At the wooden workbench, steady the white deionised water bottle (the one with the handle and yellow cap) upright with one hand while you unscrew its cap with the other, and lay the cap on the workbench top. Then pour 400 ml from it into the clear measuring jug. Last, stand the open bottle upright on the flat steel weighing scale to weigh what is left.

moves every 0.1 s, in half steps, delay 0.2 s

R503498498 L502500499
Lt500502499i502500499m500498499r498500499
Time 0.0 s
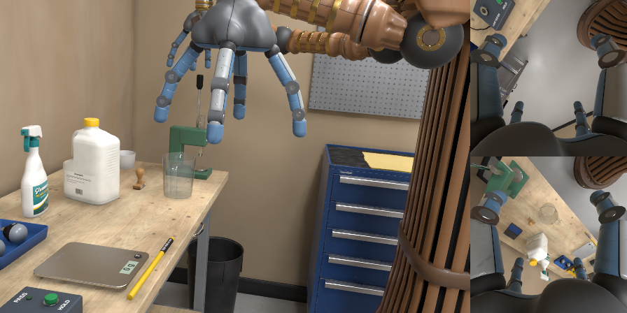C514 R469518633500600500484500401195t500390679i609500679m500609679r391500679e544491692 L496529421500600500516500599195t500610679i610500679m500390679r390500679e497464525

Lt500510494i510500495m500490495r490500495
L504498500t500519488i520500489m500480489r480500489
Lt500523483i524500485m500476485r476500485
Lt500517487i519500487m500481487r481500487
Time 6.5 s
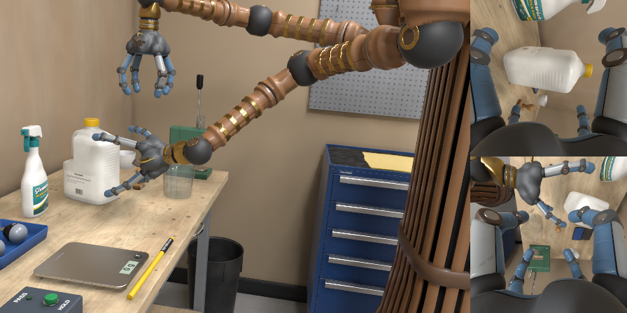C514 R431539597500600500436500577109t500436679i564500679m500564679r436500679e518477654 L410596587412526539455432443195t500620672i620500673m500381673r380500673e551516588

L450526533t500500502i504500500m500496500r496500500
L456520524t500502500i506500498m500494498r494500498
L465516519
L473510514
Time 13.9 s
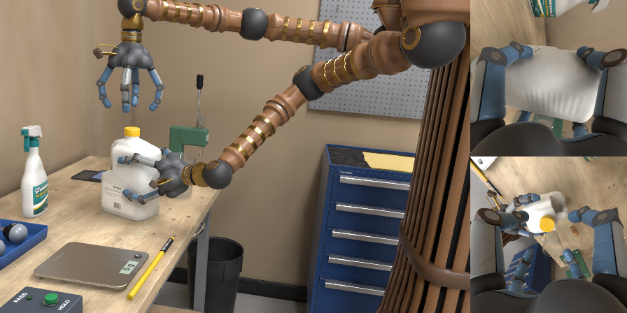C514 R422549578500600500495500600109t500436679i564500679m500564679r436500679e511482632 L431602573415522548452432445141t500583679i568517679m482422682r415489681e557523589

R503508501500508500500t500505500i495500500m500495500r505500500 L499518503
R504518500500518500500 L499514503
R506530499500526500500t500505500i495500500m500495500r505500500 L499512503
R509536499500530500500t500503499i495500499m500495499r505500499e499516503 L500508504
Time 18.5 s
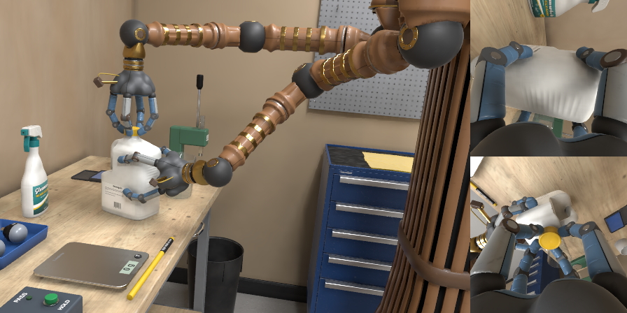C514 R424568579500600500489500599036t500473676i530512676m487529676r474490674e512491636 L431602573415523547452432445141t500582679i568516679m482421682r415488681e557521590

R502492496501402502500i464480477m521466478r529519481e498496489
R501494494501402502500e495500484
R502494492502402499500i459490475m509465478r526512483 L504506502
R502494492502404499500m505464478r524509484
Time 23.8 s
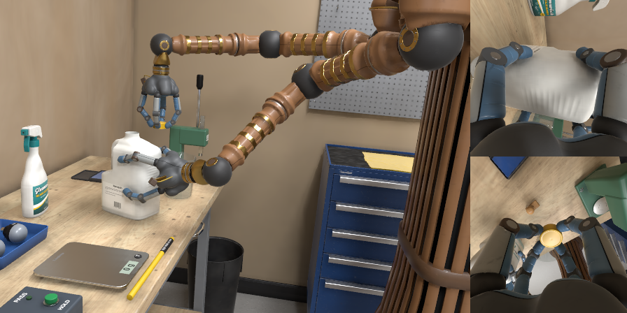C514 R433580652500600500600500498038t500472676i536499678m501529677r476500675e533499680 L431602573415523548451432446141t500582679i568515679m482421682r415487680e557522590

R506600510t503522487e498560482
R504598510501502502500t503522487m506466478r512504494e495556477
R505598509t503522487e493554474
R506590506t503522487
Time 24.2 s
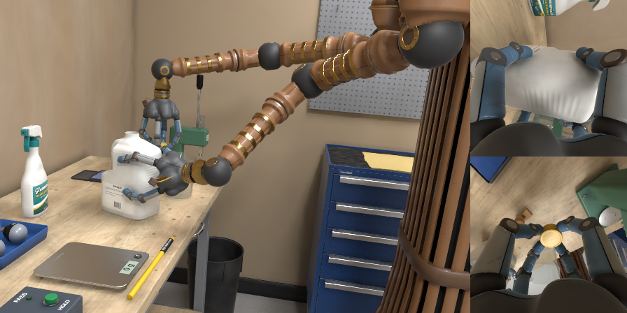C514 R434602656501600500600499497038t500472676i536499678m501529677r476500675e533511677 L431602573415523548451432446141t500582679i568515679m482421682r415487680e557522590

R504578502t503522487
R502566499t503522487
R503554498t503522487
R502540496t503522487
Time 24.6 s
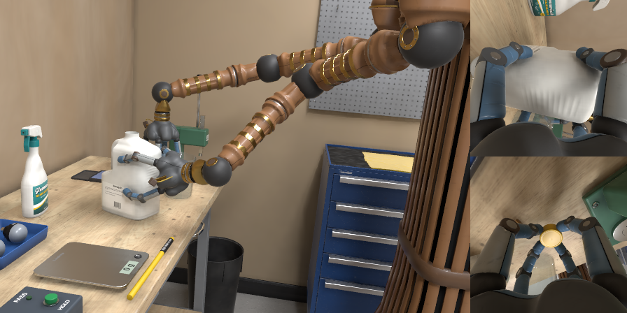C514 R434622657501600500600499497038t500472676i536499678m501529677r476500675e533521672 L431602573415523548451432446141t500582679i568515679m482421682r415487680e557522590

R502530496t503522487m507466478
R502514499t503522486
Rt503522486
Rt503522486r511504494
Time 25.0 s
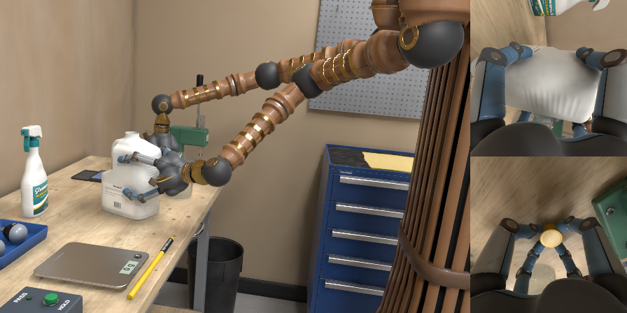C514 R434631657500600500600500497038t500472676i536499678m501529677r476500675e532525669 L431602573415523548451432446141t500582679i568515679m482421682r415487680e557522590

Rt503522487
Rt503522487i455497470r511504495
Rt503522487
R502498496t503522487 Lm517536497r543518497
Rt503522487
Rt503522487i454496469
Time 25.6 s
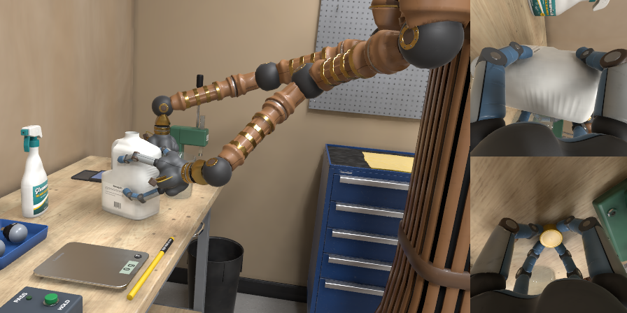C514 R434631657500600500600500497038t500472676i536499678m501529677r476500675e533525670 L431602573415523548451432446141t500582679i568515679m482421682r415487680e557522590

R501496497t503522487m508466478
Rt503522487
Rt503522487
Rt502514493i470498484m503479488r506502497
Rt500502499i494500498m501496499r501500500
Rt500499500i501500500m500501500r499500500
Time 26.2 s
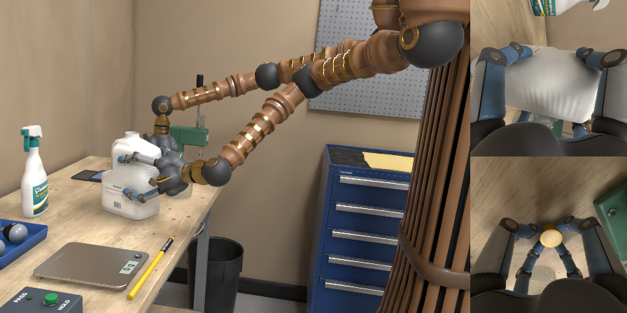C514 R434630657500600500600500497038t500471676i536499678m501529677r476500675e532525669 L431602573415523548451432446141t500582679i568515679m482421682r415487680e557522590

Rt500499500r499501500
Rt500499500i501499500m500501500r498501500
Rt500498499i501499499m500502499r497500500
Rt500491500i506500499m500510500r487500501
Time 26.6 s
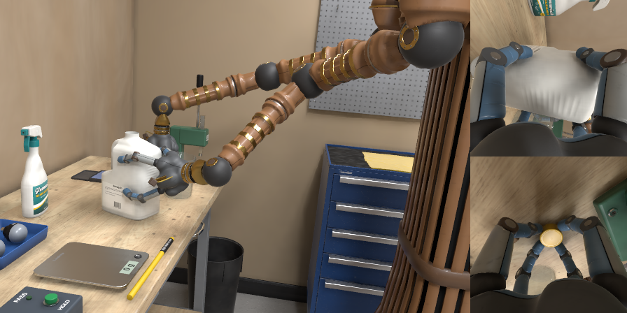C514 R434630657500600500600500497043t500469677i539499679m501532677r475499675e532525669 L431602573415523548451432446141t500582679i568515679m482421682r415487680e557522590

Rt500481502i514500500m500516501r480500503
Rt500479502i517501501m500520502r476500503
Rt500486502i511501501
Ri504501501r490500501
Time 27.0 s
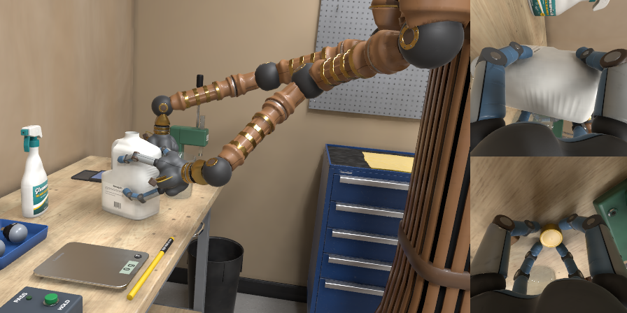C514 R434630657500600500600500497068t500455678i548499678m501543678r460500677e532525669 L431602573415523548451432446141t500582679i568515679m482421682r415487680e557522590

Rm499504500
R503490498r497500500
R503468498e495482503
R502442499e497466514
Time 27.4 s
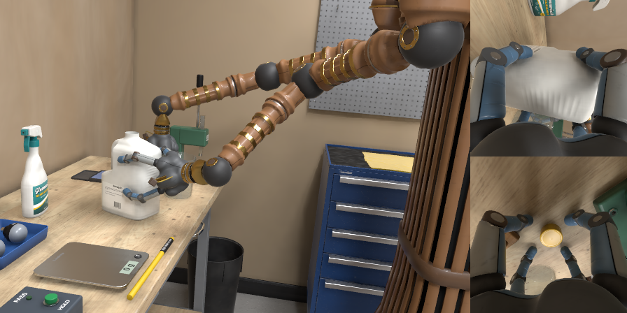C514 R434630657500600500600500497089t500445679i555500679m500554679r447500679e532525670 L431602573415523548451432446141t500582679i568515679m482421682r415487680e557522590

R502418499e498458520
R502408496499504498500e499458517
R501408497499518498500e498458513
R501416497499528498500e495462508
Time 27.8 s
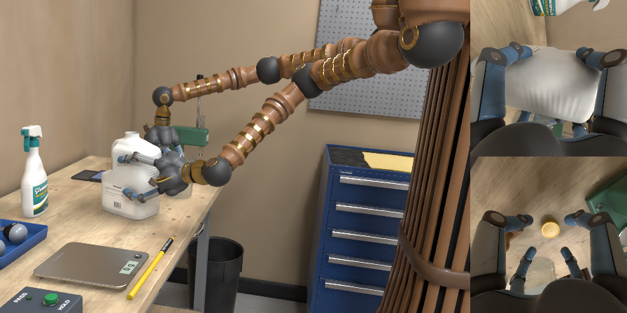C514 R434617657500600501600500496090t500445679i555500679m500555679r445500678e534516676 L431602573415523548451432446141t500582679i568515679m482421682r415487680e557522590

R501422497500534500500e498466508
R502426496500536500500e497468507
R503428498499536498500e498466504
R506428499499536498500e498468504
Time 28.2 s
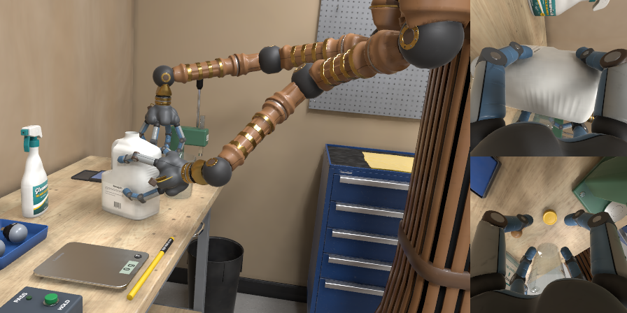C514 R434599657499600500597501475090t500445679i555500679m500555679r445500678e535507681 L431602573415523548451432446141t500582679i568515679m482421682r415487680e557522590

R515428498499536498500e505466511
R530436496499536498500 L501498497
R546448495500536500500 L502476499
R559462497500536500500 L503446501492500498500
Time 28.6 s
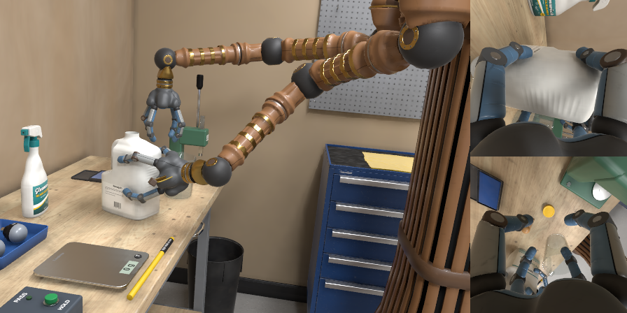C514 R436584657500600500586500449090t500445679i555500679m500555679r445500678e538499686 L431602573415523548450432446141t500582679i568515679m482421682r415487680e557522590

R570476495499536498500 L507414503489504505500i466483493r541521497
R576488493499536498500e535498535 L510406508487508513500m512539497r540524498
R577500492499536498500e540504534 L513430510481510519500
R576504493499536498500e542508533 L514458515476512522500t501477498i465482493m511539496r540525497
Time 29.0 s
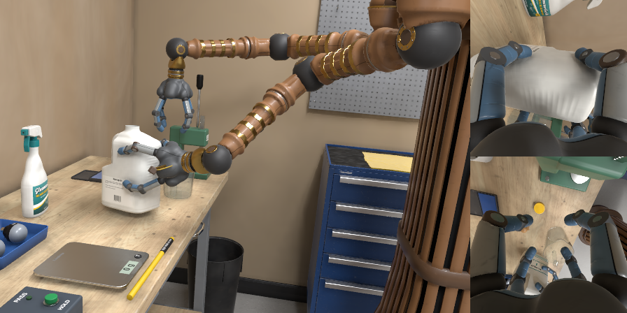C514 R449577656499600500568501427090t500445679i555500679m500555679r445500678e548496696 L431590574416526548450428451141t500580680i570515679m486419682r417484681e561513594

R573508493499534498500e539510530 L513478513474514523500
R571508494499534498500e541512529 L513484513475514525500
R571506494499536498500e539512525 L513486513474510526500
R574506494499536498500e542508526 L512486512474508526500
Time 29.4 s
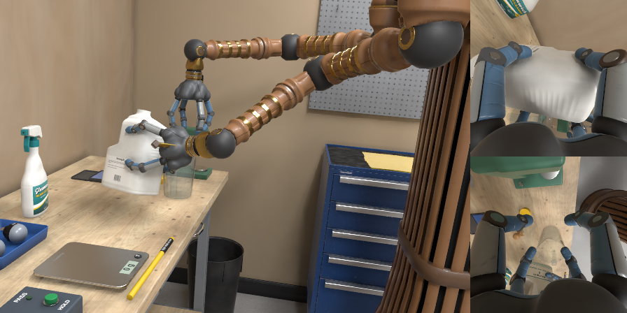C514 R465578655499600500546501411090t500445679i555500679m500555679r445500678e559497704 L434583578418524552457414471141t500580680i569514679m484419682r417484681e569519595

R576506493499536498500 L512484509474506526500t501478499i465482493r541526497
R576506493499536498500 L512486504473504528500
R573504493499536498500 L509486504473502528500
R570506492499534498500e543508520 L507488503474500526500
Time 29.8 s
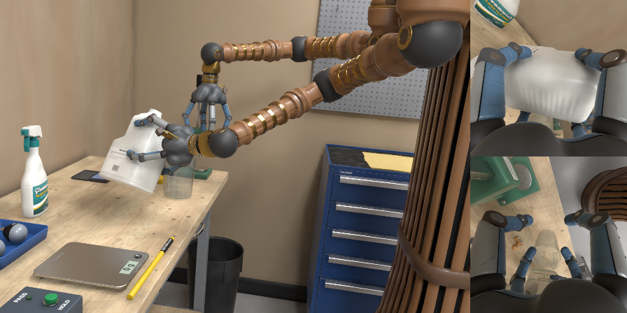C514 R480580654499600500519501402090t500445679i555500679m500555679r445500678e570498711 L436581581417522552471405493141t500579680i569513679m483419681r416484681e578527595

R564504494499530498500 L506490501475498525500
R556502496499526498500 L506492499479500523500
R547504497499522498500 L506494499482500520500
R537502496501518497500 L503494498487500517500t501478498
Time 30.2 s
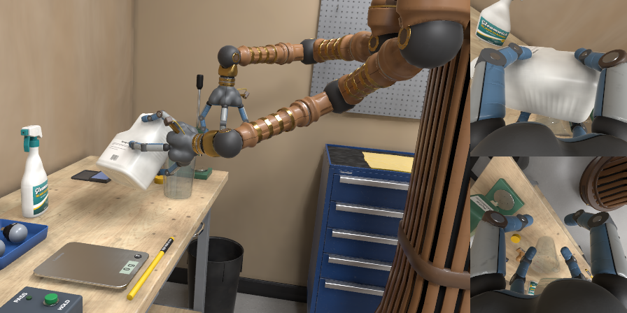C514 R495581654499600500494500400090t500445679i555500679m500555679r445500678e580500715 L437580582414518548487402513140t500579680i568513679m482418681r415484681e586535593

R529502494501514497500 L503496498490500513500
R520500495500508500500 L502494496492500510500
L503494498
L503492498500500507500t501478498m517540497r543525497
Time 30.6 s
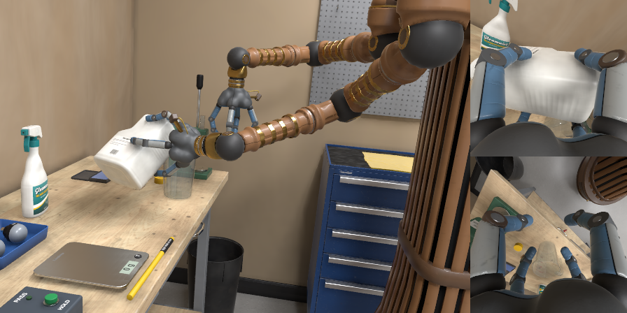C514 R502582653500600500481500402090t500445679i555500679m500555679r445500678e584501716 L437580582413515547495403522140t500579680i568512679m481418681r415485681e589539592

L503494498
R503498498
hold
hold
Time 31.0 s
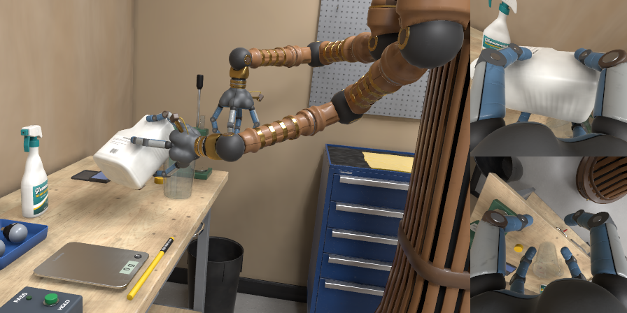C514 R502582653500600500481500402090t500445679i555500679m500555679r445500678e585501716 L437580582413514547496403523140t500579680i568512679m481418681r415485681e589540592

hold
R503498498 Lt501478498m518540498
hold
hold
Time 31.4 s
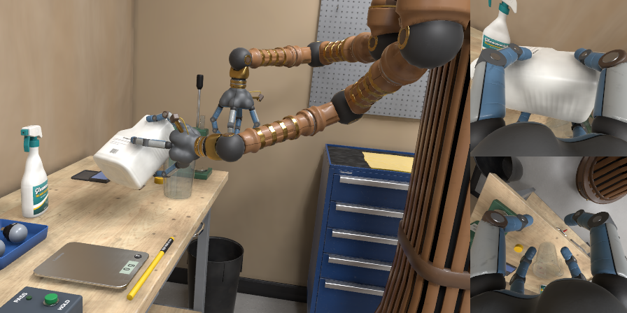C514 R502582653500600500481500402090t500445679i555500679m500555679r445500678e585501716 L437580582413514547496403523140t500579680i568512679m481418681r415485681e589540592

L501490494488500515500
L500488493475500525500
L500486493472500527500
L501482494472500527500t501478498m519540497
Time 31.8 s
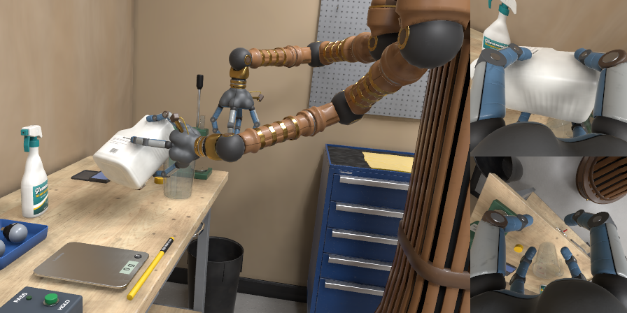C514 R502582653500600500481500402090t500445679i555500679m500555679r445500678e585502716 L437579582412513546501404529140t500579680i567512679m481418681r415485680e592544590

L502480499473500528500
L501480502473500528500
L504484507474500526500
L507486507474500526500t501478498m520540497r543524497
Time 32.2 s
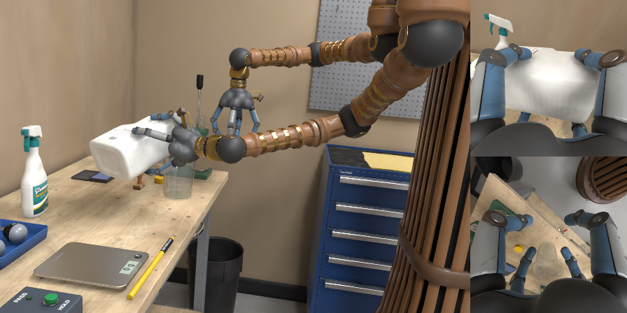C514 R502582653500600500481500402090t500445679i555500679m500555679r445500678e585502716 L436577582411507544517414548140t500579680i567512679m481418681r415485680e597553584

L508488509478500525500
L508486509480500521500
L508486509483500518500t500466494i458488488m519547491r552516490
L506486506486500516500
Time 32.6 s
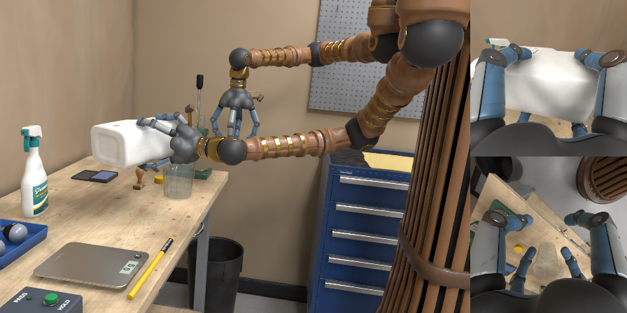C514 R502582653500600500481500402090t500445679i555500679m500555679r445500678e585502716 L437575584410502543529428563140t500579680i567512679m481418681r415484680e602561579

L505488504490500513500
L504488500493500511500t500465493i457488487m519550491r553518491
L503490498
hold
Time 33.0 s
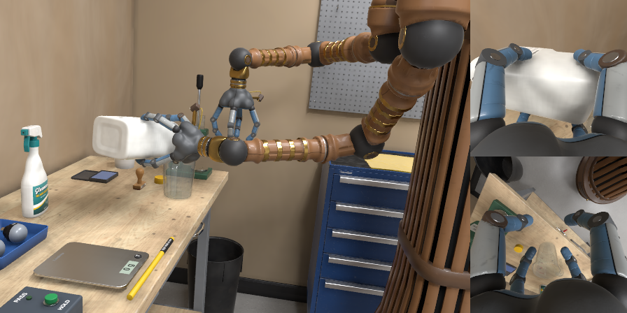C514 R502582653500600500481500402090t500445679i555500679m500555679r445500678e585502716 L438574586410499543534437570139t500576679i567512679m482417679r415482678e604564575

Lt500465493i456488486m518551491r554519491
hold
hold
hold
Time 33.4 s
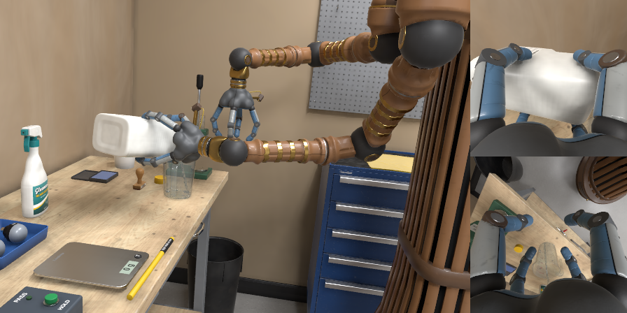C514 R502582653500600500481500402090t500445679i555500679m500555679r445500678e585502716 L438573586410498543535438570139t500576679i567512678m482417679r416481678e604565575

L504492495
hold
hold
hold
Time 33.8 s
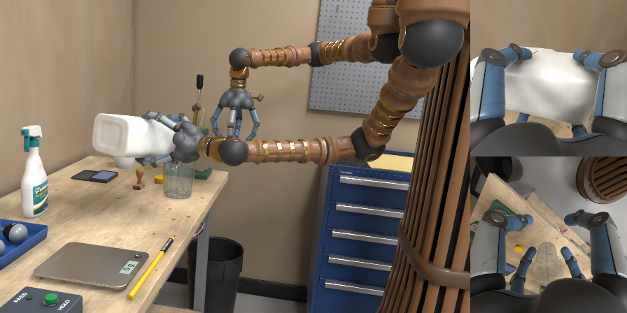C514 R502582653500600500481500402090t500445679i555500679m500555679r445500678e585502716 L438573586410498543535438570139t500576679i567512678m482417679r416481678e604565575

hold
L502494496500500504500
hold
hold
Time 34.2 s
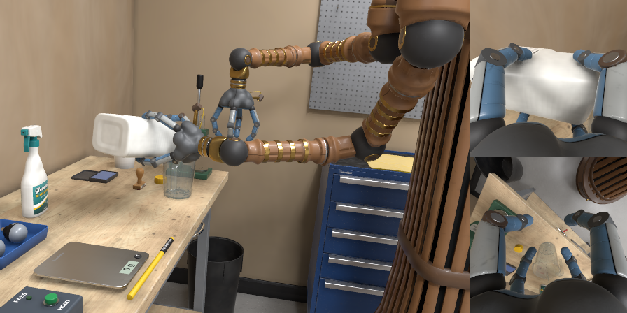C514 R502582653500600500481500402090t500445679i555500679m500555679r445500678e585502716 L438573586410498543535438570139t500576679i567512678m482417679r416481678e604565575

L503492498
hold
hold
hold
